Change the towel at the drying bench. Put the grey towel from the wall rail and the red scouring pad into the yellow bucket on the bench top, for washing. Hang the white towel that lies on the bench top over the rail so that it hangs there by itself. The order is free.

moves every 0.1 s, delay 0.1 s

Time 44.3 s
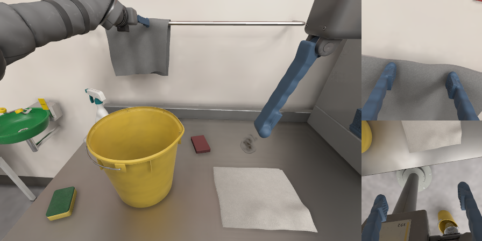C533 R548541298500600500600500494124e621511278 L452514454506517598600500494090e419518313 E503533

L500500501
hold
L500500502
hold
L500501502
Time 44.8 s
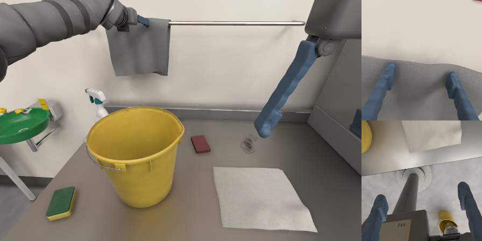C533 R548541298500600500600500494124e621511278 L453514454506517598600500494090e419518313 E503533

hold
hold
hold
hold
L500501502500500500490
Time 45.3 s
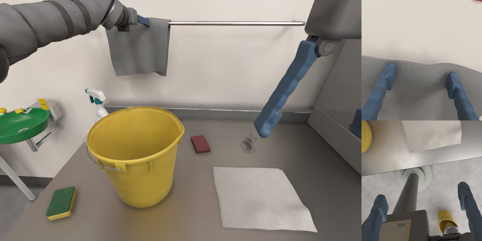C533 R548541298500600500600500494124e621511278 L453514455506517598600500494090e420518314 E503533

L500501502500500500490
L500501502500500500490
hold
L500502502500500500490
L500502502500500500490
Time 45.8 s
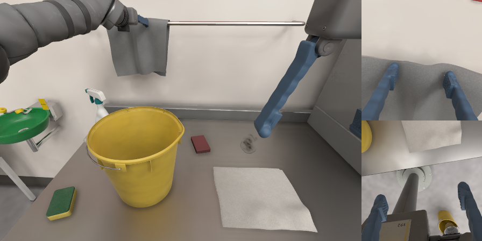C533 R548541298500600500600500494124e621511278 L453514455506517598600500494080e420518314 E503533

L500502502500501500490
L500502503500501500490
L500502503500500500490
L500502502500500500490
L501502502500500500490
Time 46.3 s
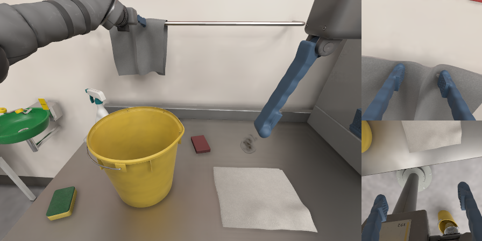C533 R548541298500600500600500494124e622511278 L452514455506517598600500494061e420518314 E503533

L500502502499501500490
L500502503500500500490
L500502503500500500490
L501502502500500500490
L500502502500501500490
